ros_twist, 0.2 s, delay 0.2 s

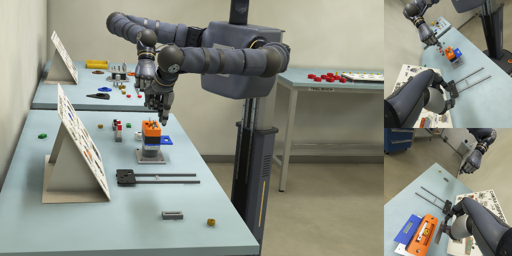R 439 4 1078, 0 0 -100, 50 87 0, 2, tips 16 35 124, 16 59 125, 6 46 63, -10 43 56, -22 42 51. L 580 292 1087, 0 0 -100, 35 94 0, 9, tips 15 -29 124, 15 -64 125, 6 -43 74, -10 -40 66, -22 -39 60. Base. Camera 1465 1550 1490, -60 -76 -27, -79 60 8

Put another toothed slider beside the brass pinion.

right_twist: {linear: {x: 0.002, y: 0.002, z: -0.149}, angular: {x: 0.00, y: 0.00, z: 0.00}}
right_gripper: {position: 0.000}
right_thumb: {thumb_x: 0.000, thumb_y: 0.000, thumb_z: 0.000}
right_index: {index_x: 0.000, index_y: 0.000, index_z: 0.000}
right_middle: {middle_x: 0.000, middle_y: 0.000, middle_z: 0.000}
right_ring: {ring_x: 0.000, ring_y: 0.000, ring_z: 0.000}
right_little: {little_x: 0.000, little_y: 0.000, little_z: 0.000}
left_twist: {linear: {x: 0.000, y: 0.000, z: 0.000}, angular: {x: 0.00, y: 0.00, z: 0.00}}
left_gripper: {position: 0.010}
left_thumb: {thumb_x: 0.000, thumb_y: 0.000, thumb_z: 0.000}
left_index: {index_x: 0.000, index_y: 0.000, index_z: 0.000}
left_middle: {middle_x: 0.000, middle_y: 0.000, middle_z: 0.000}
left_ring: {ring_x: 0.000, ring_y: 0.000, ring_z: 0.000}
left_little: {little_x: 0.000, little_y: 0.000, little_z: 0.000}
cmd_vel: {linear: {x: 0.000, y: 0.000}, angular: {z: 0.00}}
